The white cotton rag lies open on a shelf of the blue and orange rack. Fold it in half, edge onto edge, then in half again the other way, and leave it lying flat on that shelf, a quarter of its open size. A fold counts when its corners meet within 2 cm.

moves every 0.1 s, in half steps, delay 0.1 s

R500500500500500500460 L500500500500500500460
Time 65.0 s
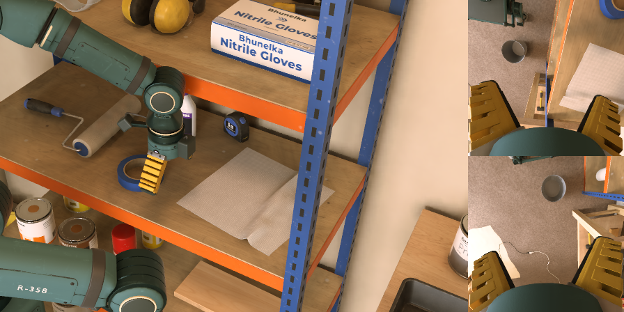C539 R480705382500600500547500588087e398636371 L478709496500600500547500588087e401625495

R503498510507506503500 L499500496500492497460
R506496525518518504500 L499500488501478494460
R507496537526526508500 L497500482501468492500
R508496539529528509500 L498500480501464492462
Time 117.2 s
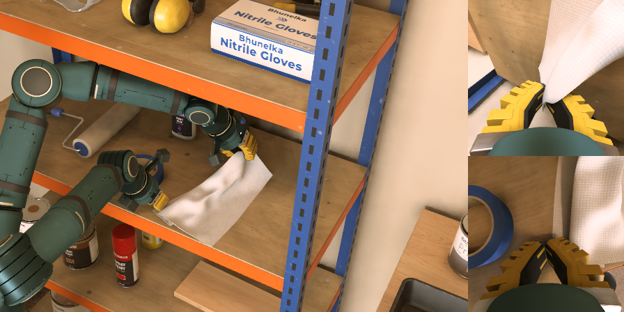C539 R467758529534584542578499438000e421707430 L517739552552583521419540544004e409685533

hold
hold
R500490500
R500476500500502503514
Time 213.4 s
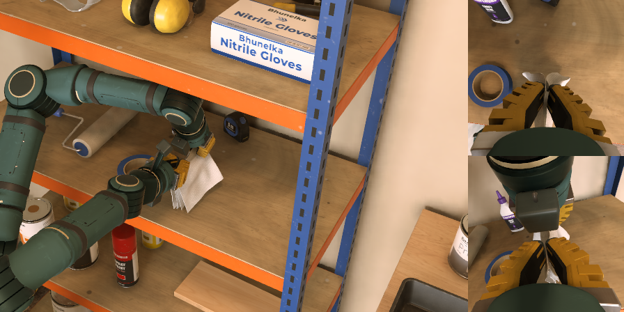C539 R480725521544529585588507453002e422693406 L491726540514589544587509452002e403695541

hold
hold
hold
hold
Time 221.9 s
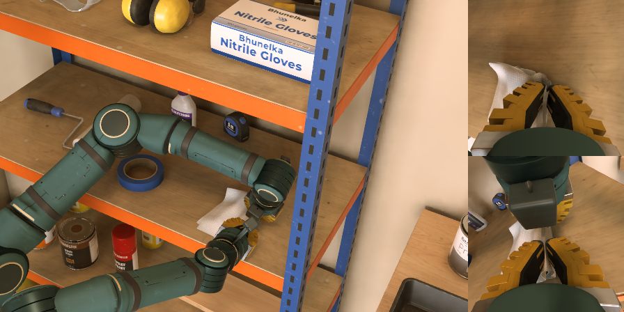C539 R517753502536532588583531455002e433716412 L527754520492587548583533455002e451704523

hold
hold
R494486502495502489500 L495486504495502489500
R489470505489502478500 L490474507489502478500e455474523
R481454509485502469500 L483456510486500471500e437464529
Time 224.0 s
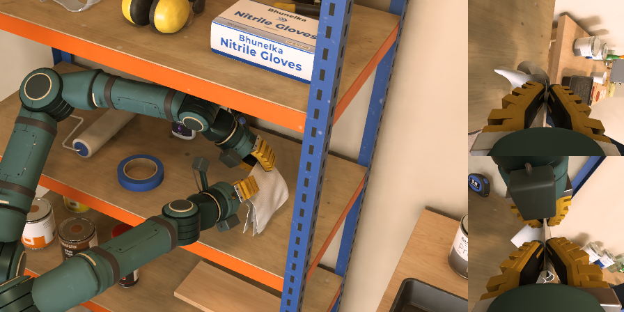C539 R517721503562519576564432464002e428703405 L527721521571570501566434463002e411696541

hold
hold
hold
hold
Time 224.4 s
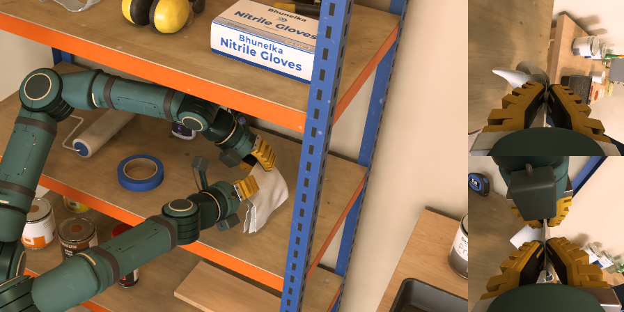C539 R517721503562519576564432464002e428703405 L527721520572570501565434463002e411696541

hold
hold
hold
hold
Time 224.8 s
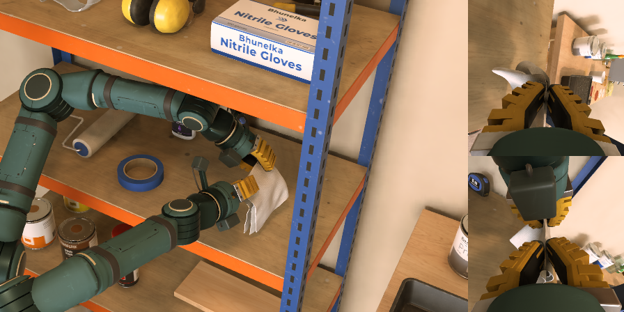C539 R517721503562519576564432464002e428703405 L527721520572570501565434463002e411696541

hold
hold
hold
hold
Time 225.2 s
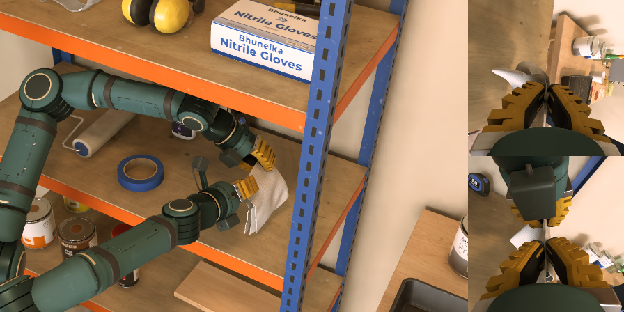C539 R517721503562519576564432464002e428703405 L527721520572570501565434463002e411696541

hold
hold
hold
hold
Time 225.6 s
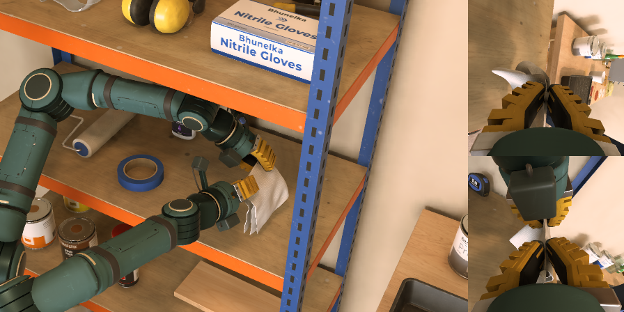C539 R517721503562519576564432464002e428703405 L527721520572570501565434463002e411696541

hold
hold
hold
hold
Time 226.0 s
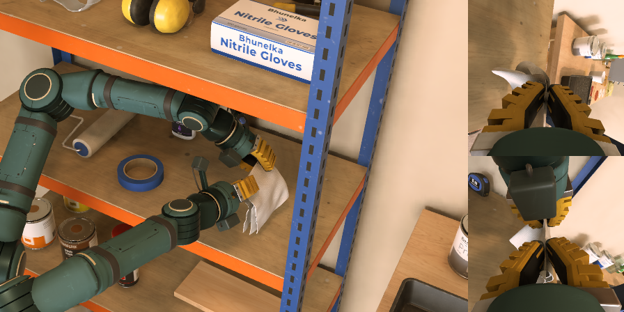C539 R517721503562519576564432464002e428703405 L527721520572570501565434463002e411696541

hold
hold
hold
hold
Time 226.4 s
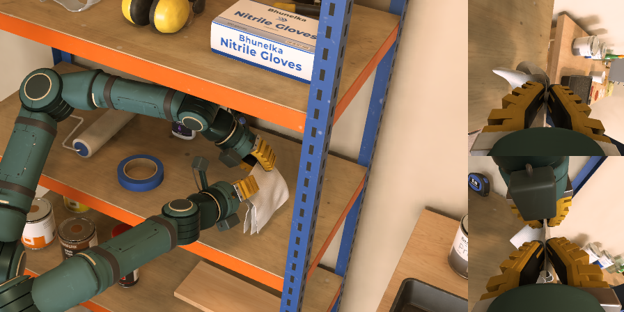C539 R517721503562519576564432464002e428703405 L527721520572570501565434463002e411696541

hold
hold
hold
hold
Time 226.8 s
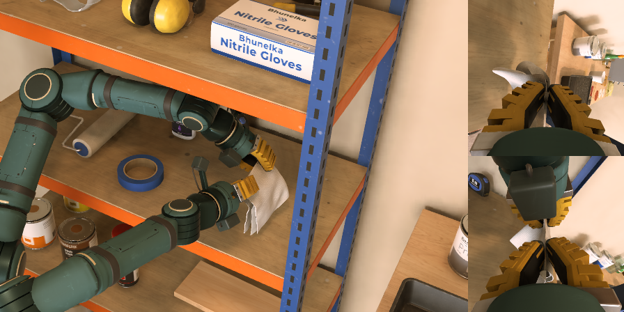C539 R517721503562519576564432464002e428703405 L527721520572570501565434463002e411696541

hold
hold
hold
hold
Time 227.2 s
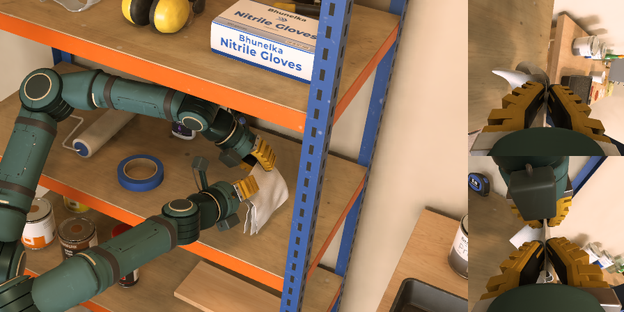C539 R517721503562519576564432464002e428703405 L527721520572570501565434463002e411696541

hold
hold
hold
hold
R509508496499498498500 L509508496496498498500
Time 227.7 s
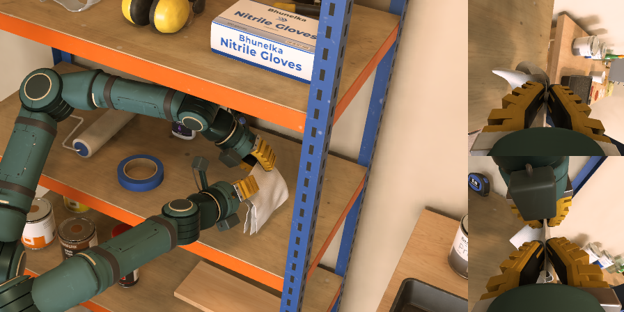C539 R517721503562519576564432464002e428703405 L527721520572570501565434463002e411696541

R519518491496498498500 L519518491493498497500
R525528487493500500500 L523530488492500499500
R523532488490500500500 L523538488490500500500
R517532493490500500500 L517542493490500500500e518526511
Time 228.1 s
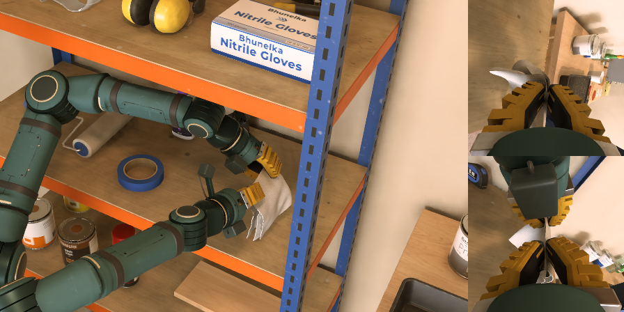C539 R521726500562522575564430468002e429705407 L531726518572569498565431468002e414699542

R511536495490500500500 L511542495490500500500e511528515
R502536499490500500500 L500542500490500500500
R489532505492500499500 L489536505492500499500
R475520513 L477522512
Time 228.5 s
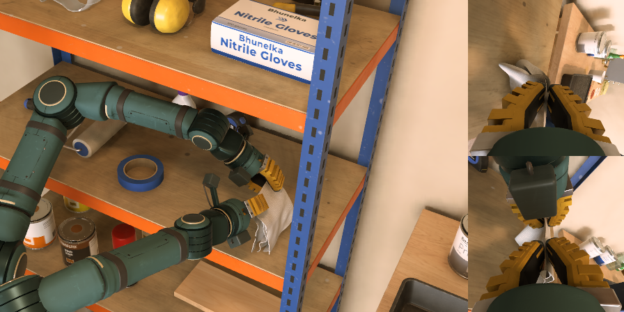C539 R522733500562527574564428473002e430706408 L532735518572569493565429472002e415704545

R467508519 L467508519
R462494520 L461494521
R456490522 L455490523
R453494524 L454492526502500499500
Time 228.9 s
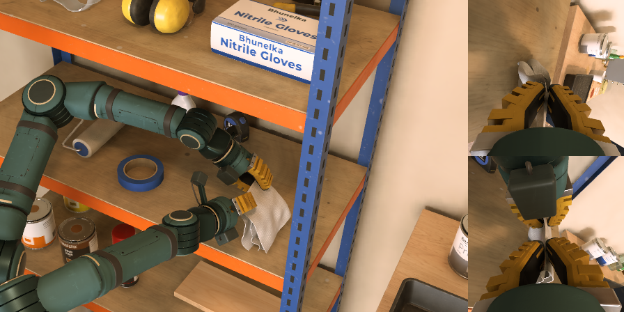C539 R514733504562527573563428473002e428703407 L524735522573568493564429473002e407704547

R455500523503498498500 L456498525503500498500e451508511
R458508523 L458504523504500499500e456524517
R461512521504500499500 L461508521504500499500e461538521
R472508516 L473508514e476530515
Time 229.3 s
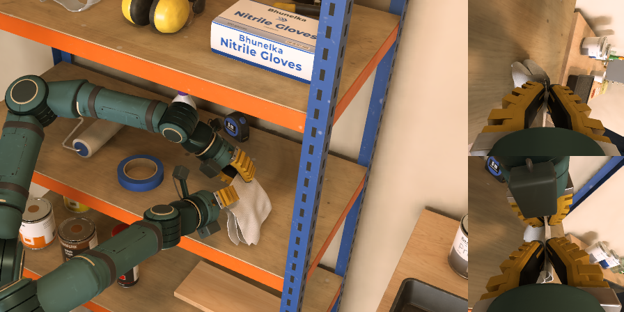C539 R505734509562525574563427472002e429704404 L515735527573568495564429471002e397709550

R489504505502500499500 Le492512506
hold
hold
hold
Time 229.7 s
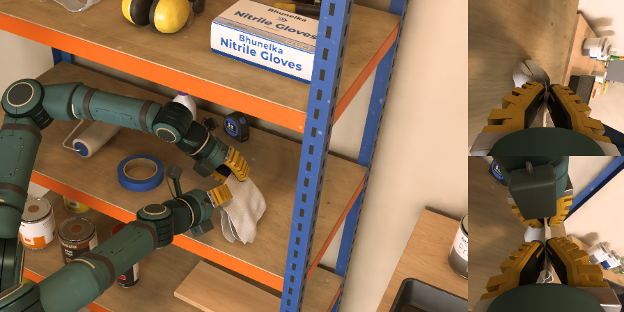C539 R504735510562524574562427471002e430705403 L514736528574568495563429471002e396710551

hold
hold
hold
hold
hold
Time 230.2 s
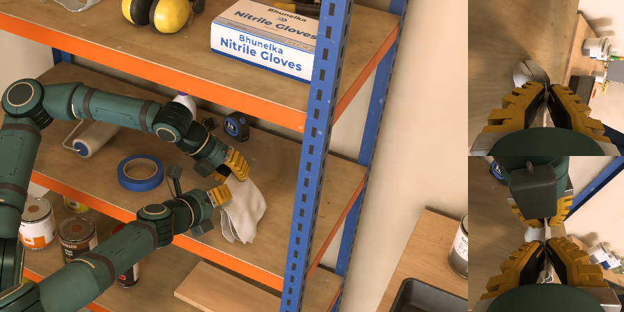C539 R504735510562524575562427471002e430705403 L514736528574568495564429471002e396710551

R493494497 L494494499e494504502
R485490496 L484490499502498499500e489512505
R475490496502500499500 L476490498e484526512
R470496497 L470496497e483542517
R468510501504500502500e503500483 L468510501504500502500e484548519
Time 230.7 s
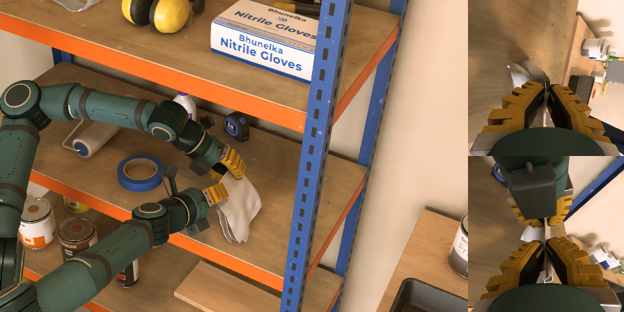C539 R500733509562523575562427471002e430704400 L510734527574567496563428470002e393715553

R465522506507500507500 L466522505506502505500e485546516
R465536513511500512500 L467534512509502513500e489538513
R465548516513502518500 L466544515513500518500e491530509
R467552519515502521500 L469548518515500521500e497526507
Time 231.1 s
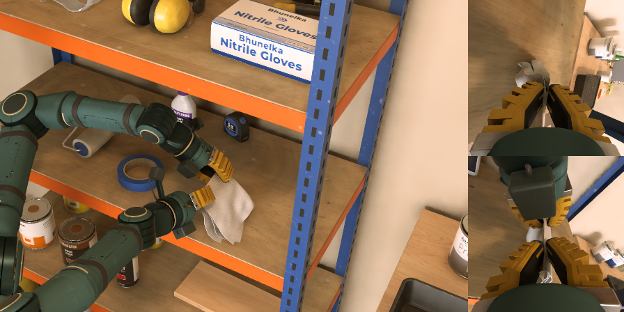C539 R493738511561523576566433467002e433708398 L503739529570571499567434466002e391723556

R465554520519500523500 L467550519519500523500e498516504
R468550521520500525500 L468546521520500528500e503502500
R471544518519500526500 L471542518520500528500e505488496
R475534513516500523500 L475532513515500524500e505484496
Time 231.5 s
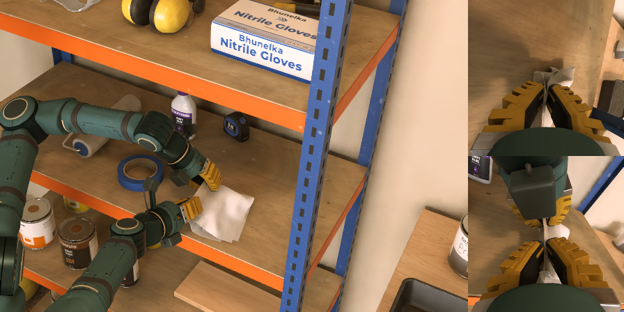C539 R486749515558523578576450459002e437720397 L497749533557582509577451459002e391725556

R480524510511500519500 L480524510511500519500e505486496
R489512505507500513500 L489512505507500513500
hold
hold
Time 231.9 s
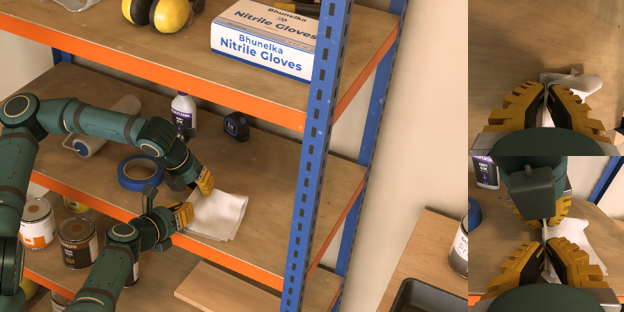C539 R483753517555524580581462455002e439724397 L493753535548587515582463455002e391723556

hold
hold
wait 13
R506488498497500500500 L506488498498500501500e515514504
R513472493496500501500 L513474493497502502500e525522507
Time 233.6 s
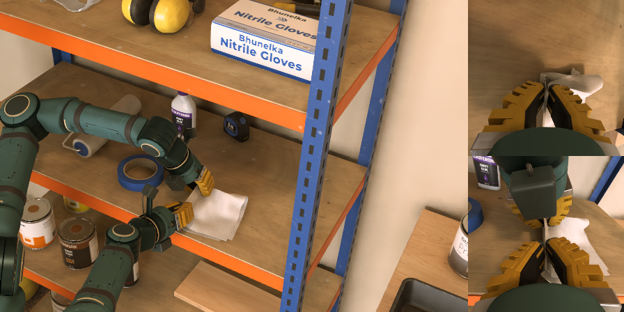C539 R483753517555524580581461456002e438723397 L494752535547587515582463456002e392723556

R522454489494500499500 L522458489496502501500e538510502
R528446487494500499500 L528448487494500499500
R537436486490500497500 L537440486492498496500
R543432484489500495500 L543438484489500495500
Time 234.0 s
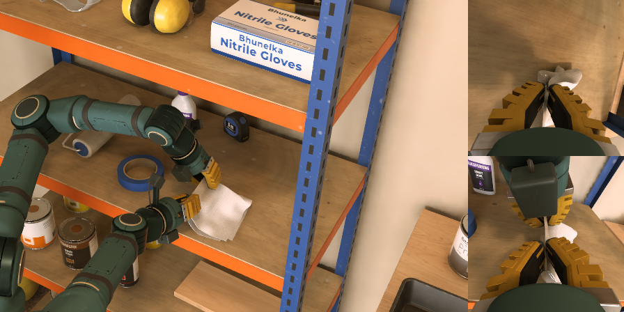C539 R489742514555527579581459457002e434711398 L499742532548587511581461457002e400723556

R549428482488500494500 L549436482488500494500
R555438480487498492500 L555438480486500491500
R560440481485498489500 L560446481483498487500
R563446481482498486500 L563456481484498485500e550504491
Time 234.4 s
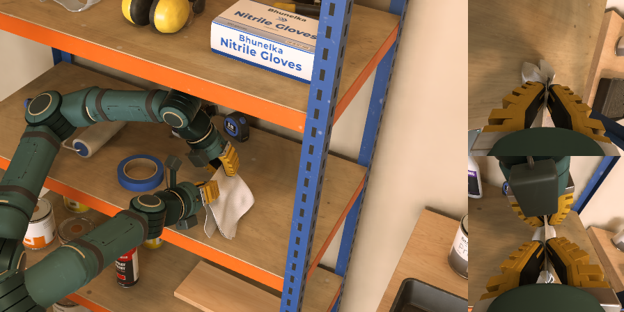C539 R500729510556531577578450463002e423695408 L510730528553585502579452462002e410719553

R565452480480498482500e454476576 L565466480481496481500e547508490
R571464476478498479500e480508564 L571474478479496481500e543506491
R576482475478498479500 L572486477478496479500
R571492478478496479500 L571498478479496478500
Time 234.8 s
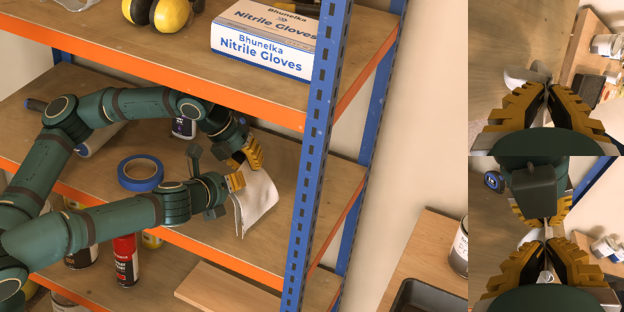C539 R512721506559534574573438471002e417693419 L522724524561579493574440470002e417719551

R559502482480496482500 L559508482480494480500
R545508484483498487500 L545514484484496485500
R531508488490500493500 L527514490490498493500
R516508495495500496500 L514510495
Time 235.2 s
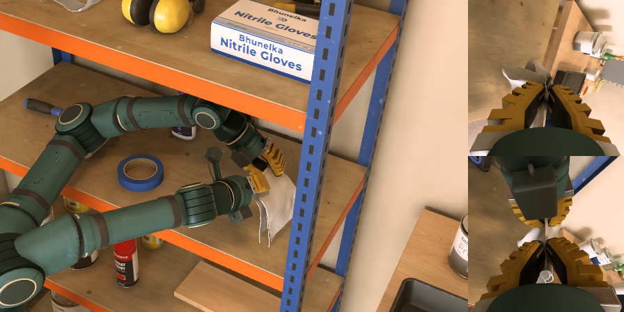C539 R524722503561538570566427482002e421703426 L534726520570569485567428481002e425725550

R506504498 L505504496497500500500
hold
hold
hold
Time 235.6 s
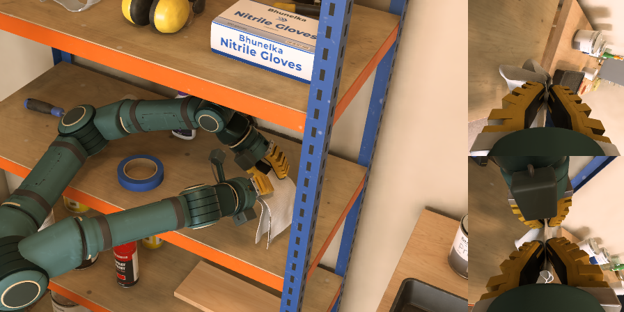C539 R525722502561538570565426483002e422704426 L534727520571569484567428482002e425726550

hold
hold
Le492484499
Le481458494
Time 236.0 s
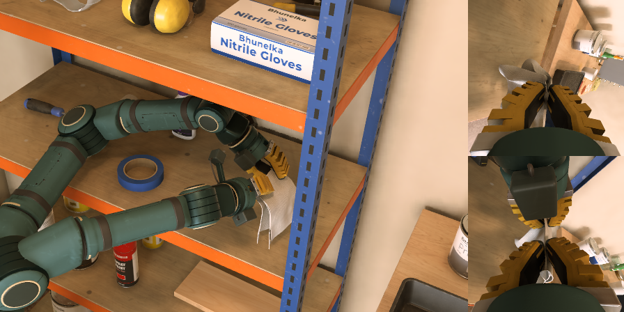C539 R525722502561538570565426483002e422704426 L534727520571569484567428482002e425725550

R500500500 Le475438489
Le474434484
Le479434481
Le479438478
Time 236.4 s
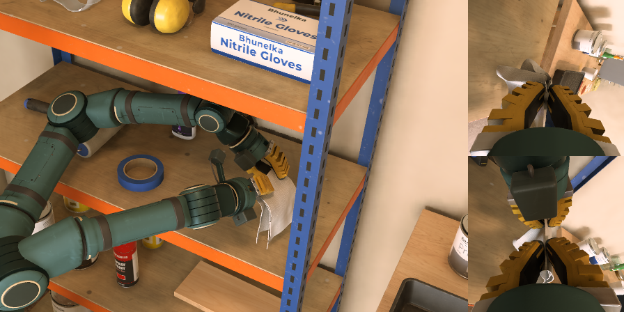C539 R525722502561538570565426483002e422704426 L534727520571569484567428482002e420712547

Le482442476
hold
L500500500e496482491
Le498492497
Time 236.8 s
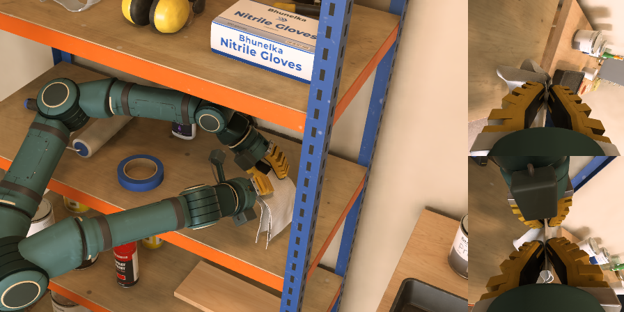C539 R525722502561538570565426483002e422704426 L534727520571569484567428482002e418704544

hold
hold
hold
hold
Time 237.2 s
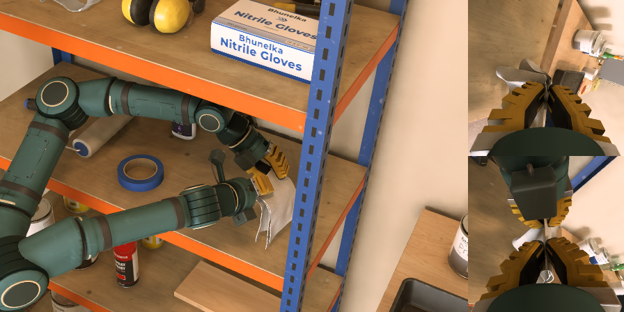C539 R525722502561538570565426483002e422704426 L534727520571569484567428482002e418703544

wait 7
R506510501 L505510504499498498500
R510520503499500498500 L507520507498498497500
R509528509498498497500 L507526510498498497500
R500526510496498495500 L498526511498498497500
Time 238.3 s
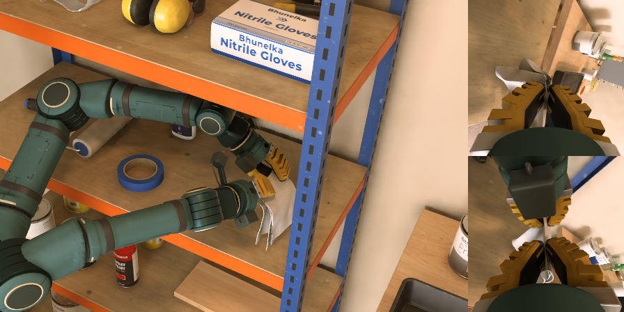C539 R526726503561538570565425484002e423707427 L536730521572568484566427483002e418705544

R485524506 L483522507499498496500
R471520504498500497500 L471520504498498494500
R460512502499500496500 L461512501
R453504500498498494500 L454504498498500497500
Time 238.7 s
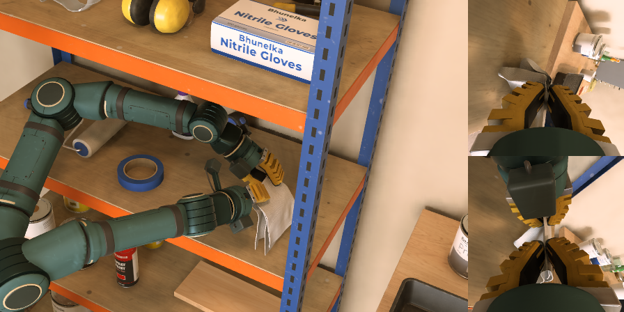C539 R522730504561537570563424485002e422704425 L532734522574565485564424485002e414705546

R452498498 L452498498
R450496499 L450496502499500498500
R450502506 L452500505e453506510
R455508506503500500500 L456504507502500499500e456518515
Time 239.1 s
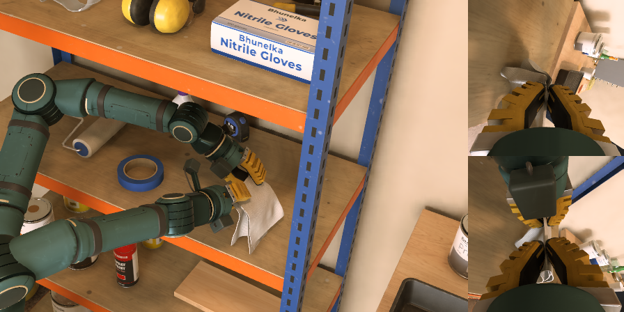C539 R511730505562536570561422486002e419693416 L520734523575564484562423486002e401704548

R472506506 L474506504e474518512
R490502500
L500500500
hold
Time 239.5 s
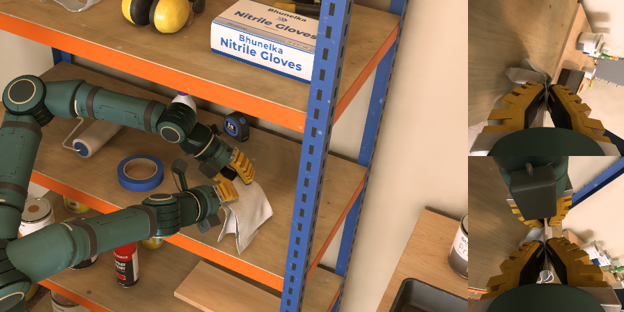C539 R507731505562535570561422485002e419692413 L517734523575564485562423485002e398707549

hold
L500500500
hold
hold
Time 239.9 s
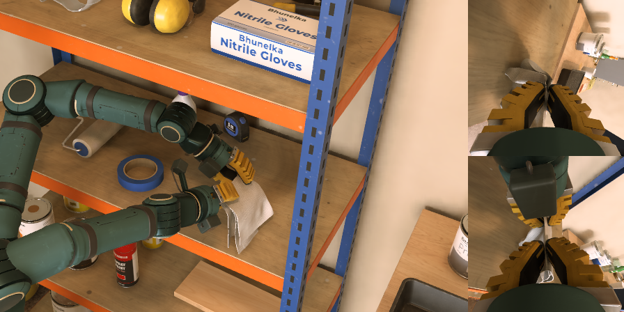C539 R507731505562535570561422485002e419692413 L517734523575564485562423485002e398707549

hold
hold
hold
hold
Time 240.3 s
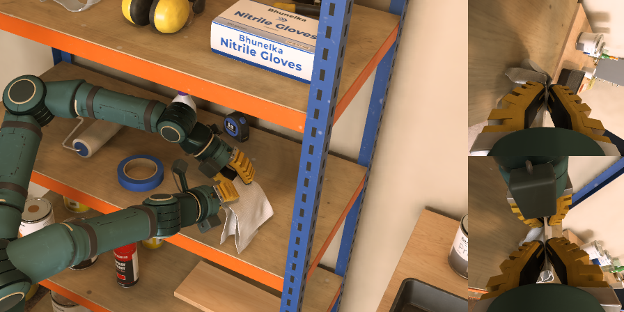C539 R507731505562535570561422485002e419692413 L517734523575564485562423485002e398707549

hold
hold
hold
hold
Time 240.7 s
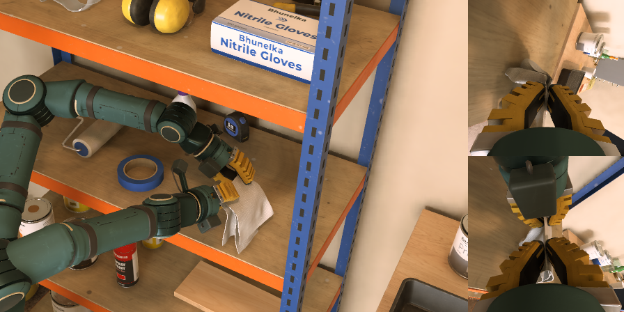C539 R507731505562535570561422485002e419692413 L517734523575564485562423485002e398707549

hold
hold
hold
hold
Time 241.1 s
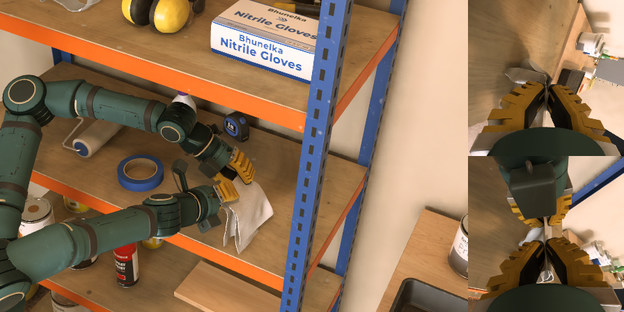C539 R507731505562535570561422485002e419692413 L517734523575564485562423485002e398707549

hold
hold
hold
R502486503497500500500 L502488503
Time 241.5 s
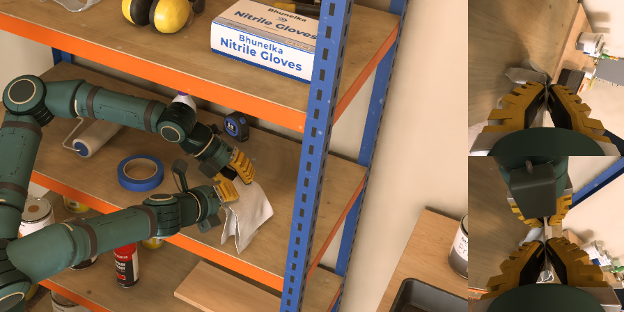C539 R507731505562535570561422485002e419692413 L517734523575564485562423485002e398707549

R507472507496500501500 L505474506498500501500
R516462518492500503500 L515468517494502505500
R524468527489502505500 L523476525489502505500
R533476538489502505500 L532488534487500507500
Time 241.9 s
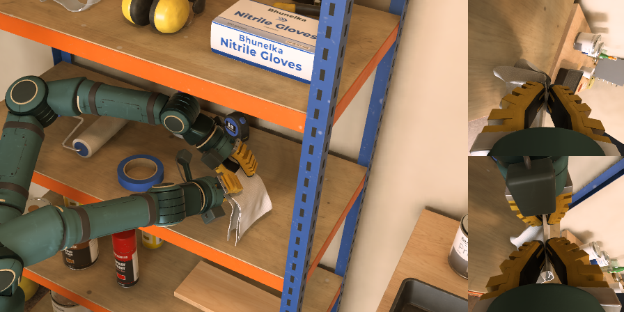C539 R510725507561539569562423488002e415691421 L519729525574565482564424486002e399707550

R532488541491500504500 L533498538489498505500
R529502536492500503500 L529508533
R523514528 L522518526497500502500
R509522516498500501500 L509524516
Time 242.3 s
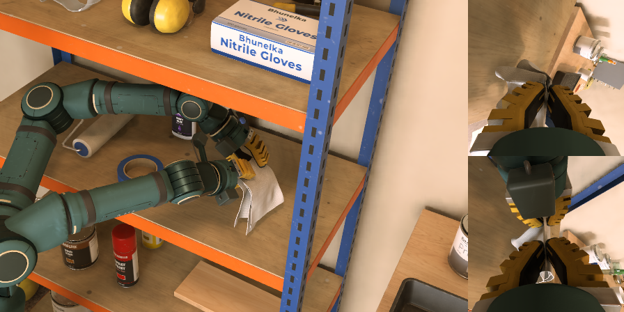C539 R516724515560545566565424493002e414703437 L525730532572566479566425491002e407712551

R500524500 L498524501
R491522487 L489522488
R483520480 L481520481
R477514475 L477516475
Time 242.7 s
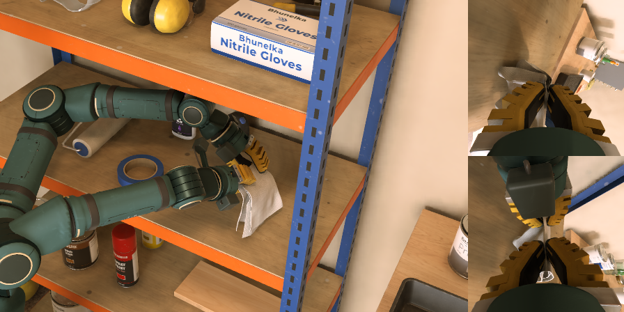C539 R515729514560546566565424493002e414703436 L524735532571566478566426492002e406714552

R470510470 L470510470
R467506467 L468506469
R467506472 L467504472498500501500
R478502484 L480502482
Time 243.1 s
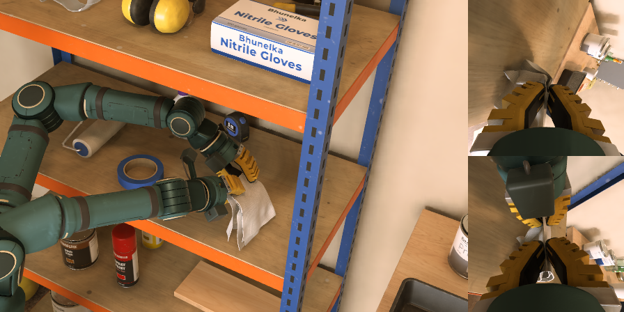C539 R509730509560545566565424493002e412694430 L518737526572566478566426492002e401712551

L493502493
R500502500
hold
hold
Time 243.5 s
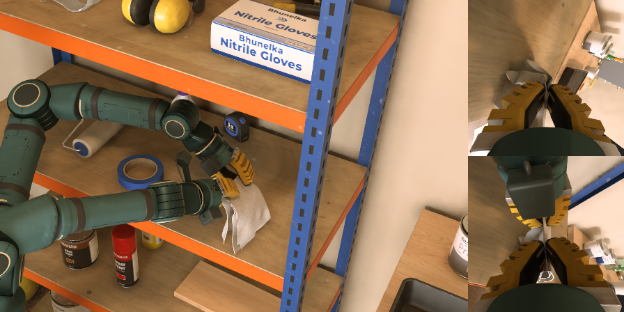C539 R507731507560546566565424493002e411691427 L516737525571567478567426492002e399711551

hold
hold
hold
hold
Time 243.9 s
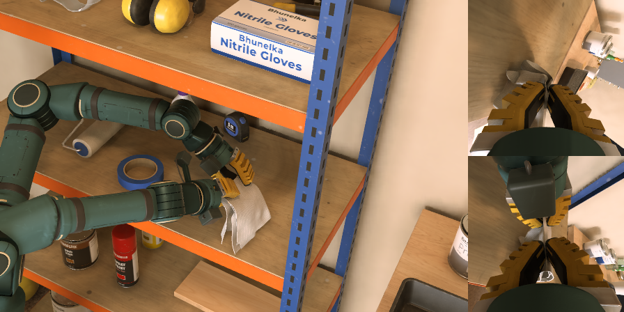C539 R507731507560546566565424493002e411691427 L516737525571567478567426492002e399711551

hold
hold
hold
hold
hold
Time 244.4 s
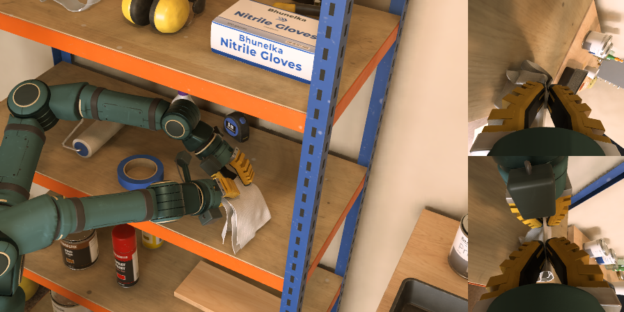C539 R507731507560546566565424493002e411691427 L516737525571567478567426492002e399711551

hold
hold
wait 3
R500490500504502502500 L503486500504502499500
R502478499510504503500 L507470500511502502500
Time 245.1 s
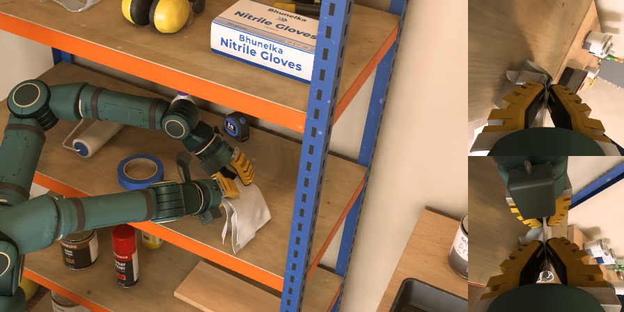C539 R507731507560546566565425493002e411691427 L516737525571567478567426492002e399710551

R506468495518504501500 L512456496518502501500
R513468491526502501500 L517450493524502502500
R524472485529502499500 L525452490529502499500
R533478484529502496500 L534458485531502495500e530456470
